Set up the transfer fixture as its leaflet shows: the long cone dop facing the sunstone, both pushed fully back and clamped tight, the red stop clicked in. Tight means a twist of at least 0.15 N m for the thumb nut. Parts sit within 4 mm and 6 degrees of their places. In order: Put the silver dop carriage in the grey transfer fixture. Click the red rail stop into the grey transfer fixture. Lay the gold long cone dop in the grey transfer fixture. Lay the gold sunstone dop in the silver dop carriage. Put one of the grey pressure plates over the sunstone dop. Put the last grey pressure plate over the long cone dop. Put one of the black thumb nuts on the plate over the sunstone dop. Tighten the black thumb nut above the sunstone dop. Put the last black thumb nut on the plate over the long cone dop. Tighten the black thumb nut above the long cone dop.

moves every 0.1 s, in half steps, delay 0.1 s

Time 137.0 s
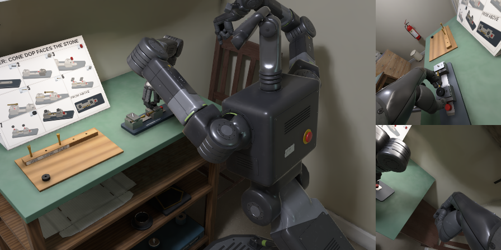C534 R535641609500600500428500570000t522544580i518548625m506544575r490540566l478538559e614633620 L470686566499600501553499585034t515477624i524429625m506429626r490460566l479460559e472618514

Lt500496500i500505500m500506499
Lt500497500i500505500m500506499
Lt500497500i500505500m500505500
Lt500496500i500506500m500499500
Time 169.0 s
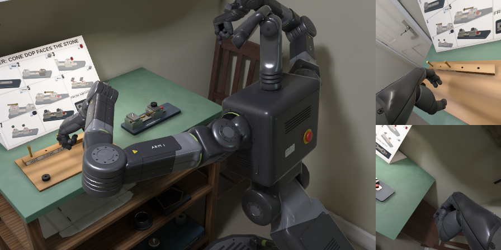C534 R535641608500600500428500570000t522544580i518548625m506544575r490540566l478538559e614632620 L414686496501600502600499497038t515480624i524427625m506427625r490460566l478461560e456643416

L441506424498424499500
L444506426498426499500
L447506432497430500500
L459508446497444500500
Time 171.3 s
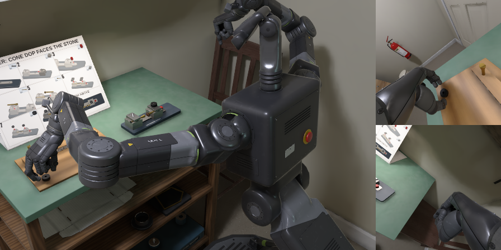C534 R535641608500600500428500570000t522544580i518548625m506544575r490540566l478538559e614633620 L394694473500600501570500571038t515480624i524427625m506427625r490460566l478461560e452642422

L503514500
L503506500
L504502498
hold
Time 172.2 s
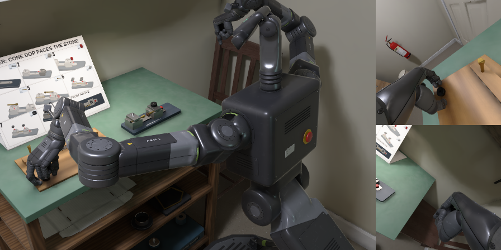C534 R535641608500600500428500570000t522544580i518548625m506544575r490540566l478538559e614633620 L394698473500600501570500571036t515479624i524428625m506428625r490460566l478461560e452642422

Lt500496500i500504500m500505500
Lt500497500i500504500m500505500
Lt500497500i500504500m500505500
Lt500497500i500504500m500505500
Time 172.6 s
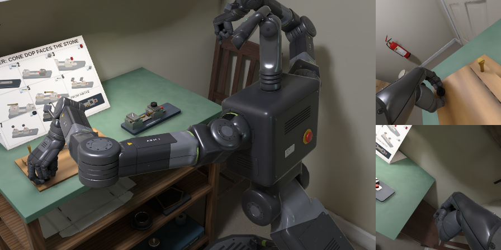C534 R535641608500600500428500570000t522544580i518548625m506544575r490540566l478538559e614632620 L394698473500600501570500571025t515474624i524433625m506435625r490460566l478461560e452642423

Lt500496500i500504500m500505500
Lt500501500i500504500m500502500
Lt500499500i499500500
Lt500493498i499501499m500503498r500500499l501500499
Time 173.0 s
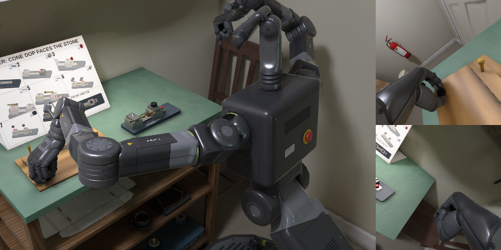C534 R535641608500600500428500570000t522544580i518548625m506544575r490540566l478538559e614632620 L394698473500600501570500571021t515474625i524437625m506439626r490460566l478461560e452642423

Lt501486497i499503499m500505498r500500497l501500497
Lt501485496i500506498m500506497
Lr500500497l501500497
Li499508498m499508497r500500497
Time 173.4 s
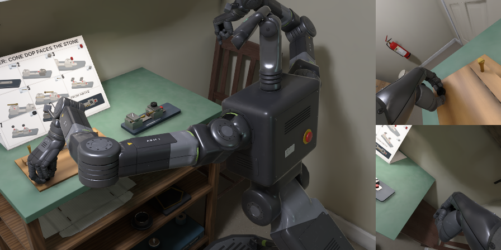C534 R535641608500600500428500570000t522544580i518548625m506544575r490540566l478538559e614633620 L394698473500600501570500571018t516470624i524436625m507439625r490460563l479461557e452642423

Lr500500497l500500498
Lr500500497l500500498
hold
L501496498m500506497r500499497l500499498
L503486500
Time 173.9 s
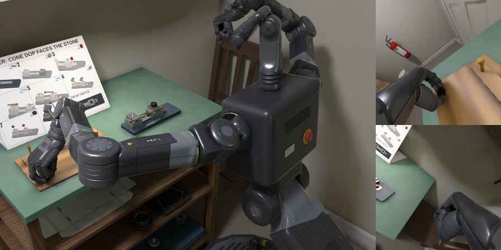C534 R535641608500600500428500570000t522544580i518548625m506544575r490540566l478538559e614632620 L394698473500600501570500571018t516471624i524437625m506440625r490460560l479461554e452642423

L502474501
L502464501m500506498r499499498l500499498
L502462501
L503470500
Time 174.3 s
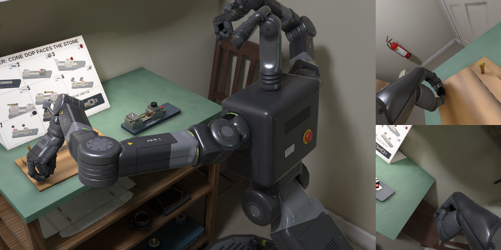C534 R535641608500600500428500570000t522544580i518548625m506544575r490540566l478538559e614632620 L394694473500600501570500571018t516471624i524437625m506440625r490459557l479459552e452641422

Lr500498499
hold
hold
L521494525500496500500
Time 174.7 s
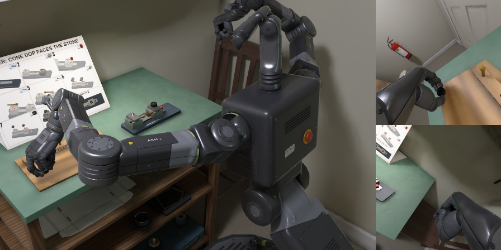C534 R535641608500600500428500570000t522544580i518548625m506544575r490540566l478538559e614633620 L394691473500600501570500571018t516471624i524437625m506439625r490457556l478459551e452641422

L542490552500492500500
L564484583500488500500e478468559
L576482597500484500500e475462575
L582480605500482500500e475460591
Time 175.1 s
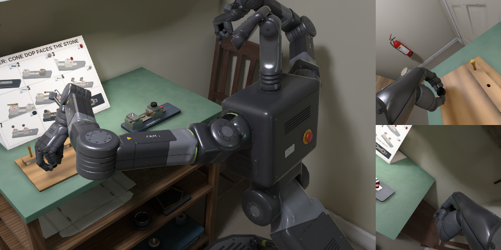C534 R535641608500600500428500570000t522544580i518548625m506544575r490540566l478538559e614632620 L401690481500600501567499574018t516471624i524437625m506439625r490457556l478459551e450638428

L585482608498482499500e479462599
L584480609498482499500e487450611
L584476612500482500500e501434619
L585476611501482498500e513432624
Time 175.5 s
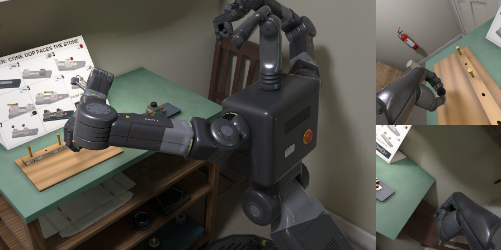C534 R535641609500600500428500570000t522544580i518548625m506544575r490540566l478538559e614632620 L417687502499600500557500582018t516471624i524437625m506439625r490457556l478459551e446630447

L585478611501482498500e525436628
L583476611501482498500e536440630
L581476612501482498500e548446629
L583476611501482498500e553458625
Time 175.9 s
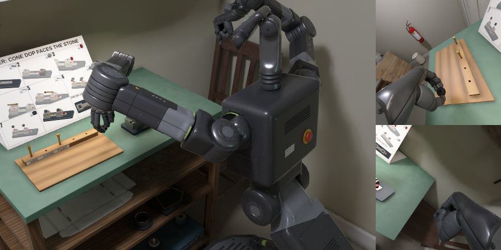C534 R535641609500600500428500570000t522544580i518548625m506544575r490540566l478538559e614632620 L433683523499600500547500588018t516471624i524437625m506440625r490457556l478459551e451617471

L580480604500484500500t499487496l500499500e558470616
L568486584500486500500e554478595
L550494562501490498500e541492570
L528498535503492500500
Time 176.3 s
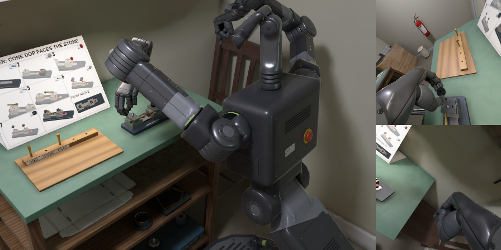C534 R535641609500600500428500570000t522544580i518548625m506544575r490540566l478538559e614632620 L449680543499600499537501593018t514471624i524437625m506439625r490457556l478458551e462610494

L511506514
L503506503t502487496
L501506498
L501504496
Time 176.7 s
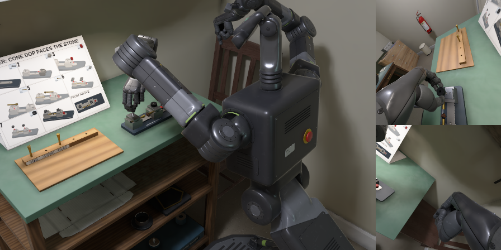C534 R535641609500600500428500570000t522544580i518548625m506544575r490540566l478538559e614632620 L452680548499600500533500594018t514471624i524437625m506439625r490457556l478458551e465610499

hold
L500500497
L500500497
hold
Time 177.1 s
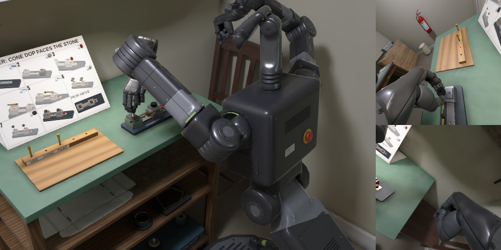C534 R535641609500600500428500570000t522544580i518548625m506544575r490540566l478538559e614632620 L453681548499600500534500594018t515471624i524437625m506439625r490457556l478458551e465611499

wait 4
L498500496
hold
hold
hold
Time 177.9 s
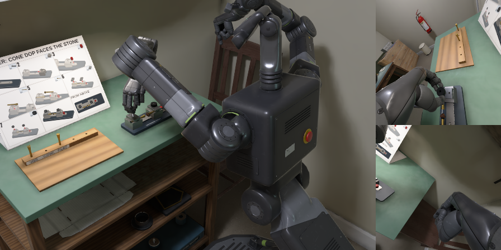C534 R535641609500600500428500570000t522544580i518548625m506544575r490540566l478538559e614632620 L452681548499600500534500594018t515471624i524437625m506439625r490457556l478458551e465611499

L501498496
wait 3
Lt502487497
hold
L501500496
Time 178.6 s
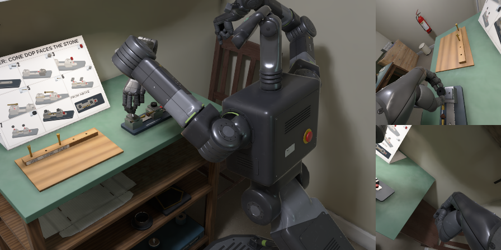C534 R535641609500600500428500570000t522544580i518548625m506544575r490540566l478538559e614632620 L452681548499600500534500594018t515471624i524437625m506439625r490457556l478458551e464611499

L502500494
L502500494501500498500
hold
L501502498
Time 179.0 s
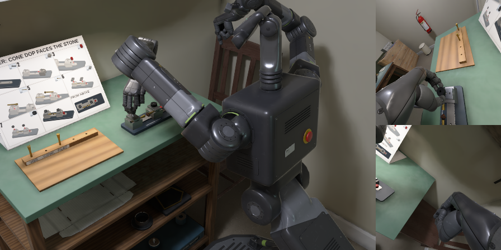C534 R535641609500600500428500570000t522544580i518548625m506544575r490540566l478538559e614632620 L453682547499600500534500594018t515471624i524437625m506440625r490457556l478458551e464611498

L503506500
L500504500
hold
L498498496
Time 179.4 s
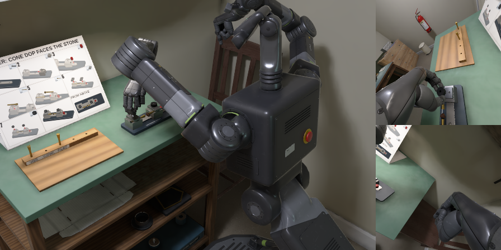C534 R535641609500600500428500570000t522544580i518548625m506544575r490540566l478538559e614632620 L453683548500600501534499594018t515471624i524437625m506440625r490457556l478458551e464611499

L498498493
L501498493
L502498494
L504500498
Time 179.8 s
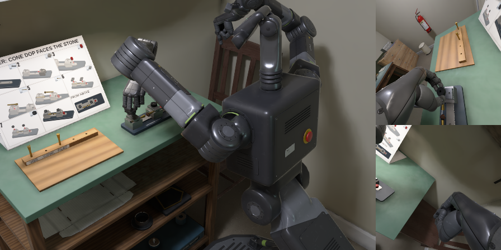C534 R535641609500600500428500570000t522544580i518548625m506544575r490540566l478538559e614632620 L453683547500600501534499594018t515471624i524437625m506440625r490457556l478458551e464611498

L504500501
L502500501
L498500499
L497502497
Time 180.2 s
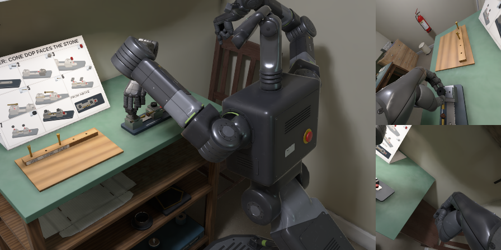C534 R535641609500600500428500570000t522544580i518548625m506544575r490540566l478538559e614632620 L453683548500600501534499594018t515471624i524437625m506440625r490457556l478458551e464611499

L495502496
L498502496
hold
L503500497
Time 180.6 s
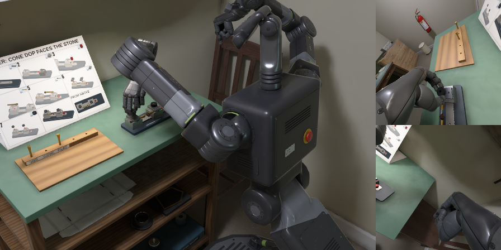C534 R535641609500600500428500570000t522544580i518548625m506544575r490540566l478538559e614632620 L453684547500600501534499594018t515471624i524437625m506440625r490457556l478458551e464612499

hold
hold
hold
hold
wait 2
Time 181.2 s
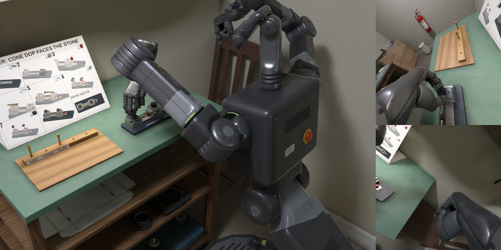C534 R535641609500600500428500570000t522544580i518548625m506544575r490540566l478538559e614632620 L453684547500600501534499594018t516471624i524437625m506440625r490457556l478458551e464612499

hold
L500502497
L500506497
hold
L501502496500502500500
L501500496500516500500
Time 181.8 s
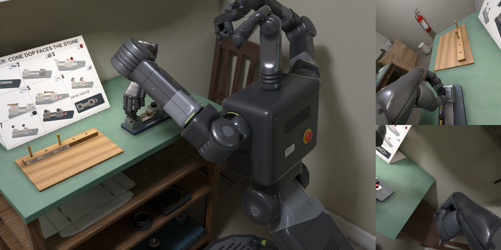C534 R535641609500600500428500570000t522544580i518548625m506544575r490540566l478538559e614632620 L453685547500600501534499594018t516471624i524437625m506440625r490457556l478458551e463612499

L501500496500534500500
L499498494500566500500e499480476
L499498494500592500500e496474458
L499498494500608500500e488476442
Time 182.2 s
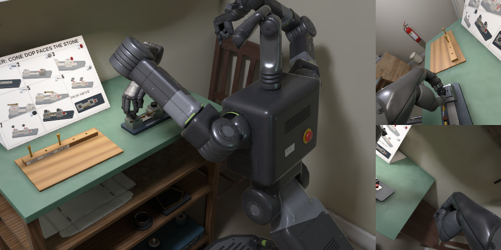C534 R535641609500600500428500570000t522544580i518548625m506544575r490540566l478538559e614632620 L453685548500600501567500574018t517471624i524437625m506441625r490457556l478458551e463609494

L498498496501612498500t499486496m500504498e481484428
L498498496501614498500e476490416
L498498496501614498500e472500408
L500498497502614501500e468512400
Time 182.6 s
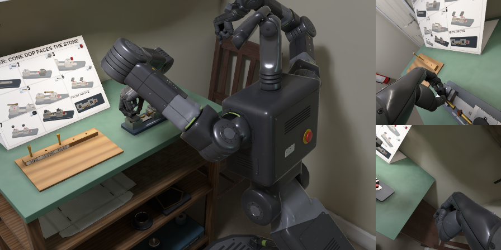C534 R535641609500600500428500570000t522544580i518548625m506544575r490540566l478538559e614633620 L452685548501600501598499518017t517471624i524437625m506440625r490457556l478458551e460607484

L500498497502614501500e466524393
L500498497501614498500t498487496e464544389
L500498497501614498500e460568390
L498500499501608498500
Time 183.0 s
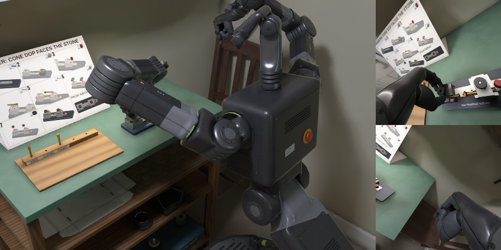C534 R535641609500600500428500570000t522544580i518548625m506544575r490540566l478538559e614632620 L453685548502600499584498446017t516470624i524436625m506439625r490457556l478458551e454611464

L501498498503602500500
L501498498503596500500
L500498500501592498500
L500498500501588498500t500489497i499510497m499507498e482564481
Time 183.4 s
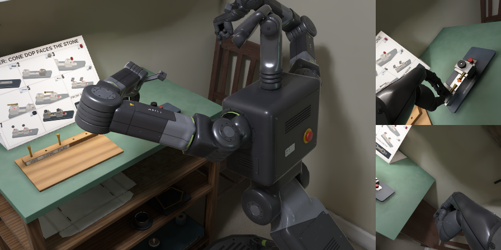C534 R535641609500600500428500570000t522544580i518548625m506544575r490540566l478538559e615632620 L453685549501600499532499405017t515469624i524436625m506439625r490457556l478458551e448622449

L502498501501588498500e474584497
L501498498501588498500e474594513
L501498498501596498500e478578534
L501498498501606498500
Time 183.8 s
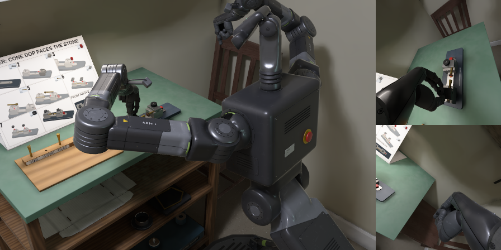C534 R535641609500600500428500570000t522544580i518548625m506544575r490540566l478538559e614632620 L454685549501600499474499404017t515470624i524437625m505439626r490457556l478458551e445636447

L501498498500610500500
L503498497500614500500
L503498497500588500500t500490498i498507498m501505498e498508578
L503498497501548498500
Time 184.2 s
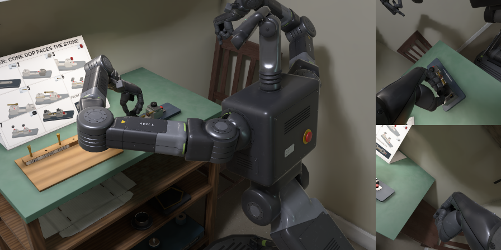C534 R535641609500600500428500570000t522544580i518548625m506544575r490540566l478538559e614633620 L454685548500600499416500445017t514470624i524437625m505439626r490457556l478458551e442645460

Lt501490497
L501498496t501489497
Lt502487496i499508497m500506497
L500498497499498502500t501491497i499506498m500504498
L501498496499494502500t500498500i500502500m500501500
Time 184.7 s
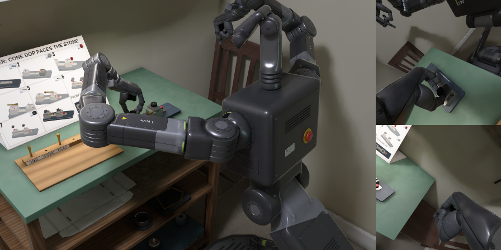C534 R535641609500600500428500570000t522544580i518548625m506544575r490540566l478538559e614632620 L454685548501600499410500456017t514470624i524437625m506439626r490457556l478458551e442645465

L501498496499488502500t500501500i500499500m500499500
L501498496499472502500t500501500i500499500m500499500
L500498497499450502500t500502500i500498500m500498500
L500498497500418500500t500502500i500497500m500498500e503486433
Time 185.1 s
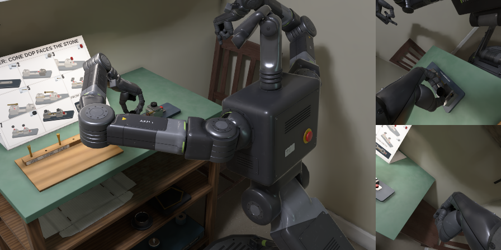C534 R535641609500600500428500570000t522544580i518548625m506544575r490540566l478538559e614632620 L454685548500600498414500450021t514472624i524436625m506437626r490457556l478458551e442645464

L500498497502394501500t501506500i500494500m500492500r500501502l500501501e509476419
L500498497502390501500i500494500m500490499r500502504l500501502e512464428
L503494500502398501500m500493499r500503505l501502505e514458447
L503498500502404501500m500498500r500501506l501501503e512462466
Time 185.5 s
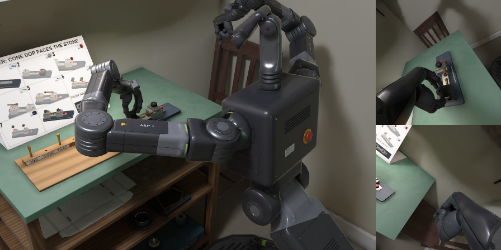C534 R535641608500600500428500570000t522544580i518548625m506544575r490540566l478538559e614632620 L454685548501600498458498409033t514477624i524430625m506430626r490458558l478459552e443641450

L503494500502408501500m500501500l501502504e510464485
L504500498503408500500r500499503e509464505
L503498500500406500500r500500502l501501503e506456521
L503498500500404500500r500500502e506454543
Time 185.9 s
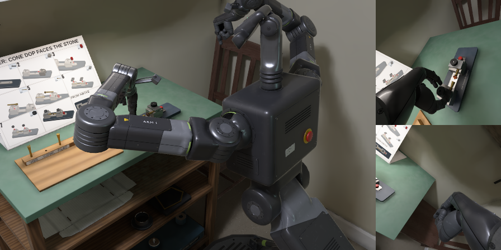C534 R535641609500600500428500570000t522544580i518548625m506544575r490540566l478538559e614632620 L454685549501600499519499402036t514479624i524428625m506428625r490459564l479461557e445634446

L502496501500396500500e505454563
L501498498500388500500r500501501l500500501e509454587
L501500498499380502500e513456608
L500496500499376502500e519460619
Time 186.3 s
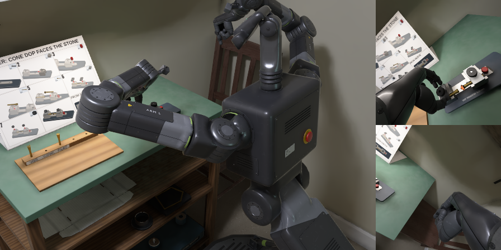C534 R535641609500600500428500570000t522544580i518548625m506544575r490540566l478538559e614633620 L453686549502600500576498435036t514479624i524428625m506428625r490459566l479461559e447625457

L501496498499376502500e524472620
L503498497497374500500e528484615
L503500497497374500500e537478607
L504500498497376500500e549468599
